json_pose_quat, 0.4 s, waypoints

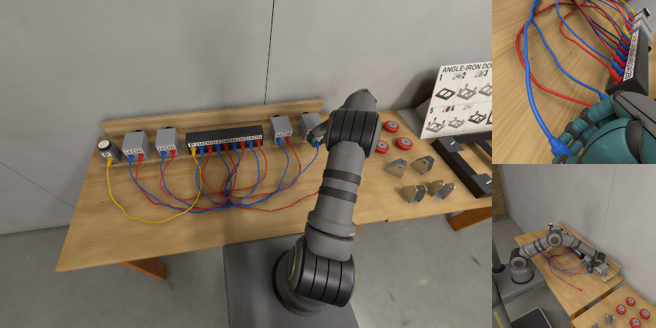R 500 -202 925, 9 -13 -99, 12 99 -12, 9, tips 13 28 104, 20 49 105, 5 48 105. Base. Head -9 55. Camera 11 147 1552, 57 -9 -82, -15 -99 0
{"arm": {"position": [0.500, -0.202, 0.925], "rotation": [0.050, 0.058, 0.995, -0.064], "gripper": 0.009, "thumb": [0.013, 0.028, 0.104], "index": [0.020, 0.049, 0.105], "middle": [0.005, 0.048, 0.105]}, "base": [0.000, 0.000, 0.000], "head": [-0.151, 0.958]}

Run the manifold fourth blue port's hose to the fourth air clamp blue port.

{"arm": {"position": [0.523, -0.199, 0.906], "rotation": [0.057, -0.005, 0.996, -0.069], "gripper": 0.000, "thumb": [0.014, 0.044, 0.099], "index": [0.019, 0.042, 0.103], "middle": [0.005, 0.040, 0.101]}, "head": [-0.150, 0.958]}
